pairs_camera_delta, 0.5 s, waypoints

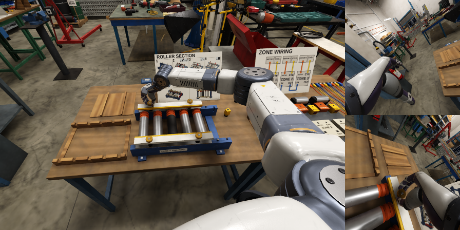R -120 -64 783, 0 69 72, -78 -46 44, 23, tips 15 28 124, 24 65 125, 6 68 125, -10 40 61, -21 41 55. L -530 56 186, -19 35 92, 41 88 -25, 96, tips 15 12 123, 21 -106 124, 4 -106 125, -13 -107 122, -28 -104 102. Base. Camera 658, 0 -69 -72

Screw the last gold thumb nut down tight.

R: position x=+1 y=+1 z=+1 rotation rx=+0.2 ry=+34.9 rz=+36.5 grip=-15 thumb thumb_x=+2 thumb_y=+13 thumb_z=-3 index index_x=-1 index_y=-9 index_z=-3 middle middle_x=+0 middle_y=-8 middle_z=-2 ring ring_x=+0 ring_y=+2 ring_z=-4 little little_x=+0 little_y=+0 little_z=-3 | L: position x=+1 y=+0 z=+0
